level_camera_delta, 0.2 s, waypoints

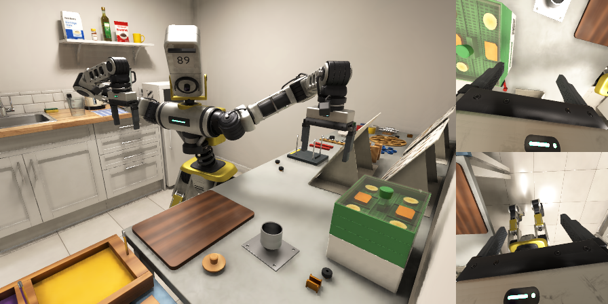R -389 224 911, 0 100 0, -84 0 55, 110. L 271 235 641, 0 100 0, -71 0 70, 108. Base. Camera 486, 0 35 94, 100 0 0

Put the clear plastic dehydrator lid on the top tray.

R500500500 L480499518500500501500 B500500500
